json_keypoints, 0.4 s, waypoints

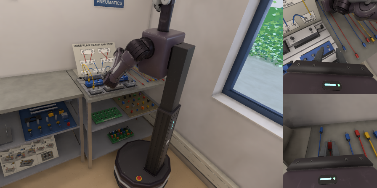R 656 -411 856, 77 -28 -58, -34 -94 0, 13. L 420 -164 972, 33 -47 -82, -82 -58 0, 40. Base. Camera -458 1032 1612, 43 -75 -51, -82 -56 14
{"right": {"points": [563.4, -377.4, 924.8, 661.4, -395.0, 855.8, 650.1, -426.5, 855.8]}, "left": {"points": [380.3, -107.8, 1070.6, 396.2, -180.9, 972.1, 444.7, -146.4, 972.3]}, "base": [0.0, 0.0, 0.000]}

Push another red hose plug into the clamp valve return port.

{"right": {"points": [564.0, -376.6, 934.4, 659.6, -400.9, 865.3, 652.8, -419.7, 865.4]}, "left": {"points": [380.4, -107.8, 1070.5, 396.3, -180.9, 972.0, 444.8, -146.3, 972.3]}}
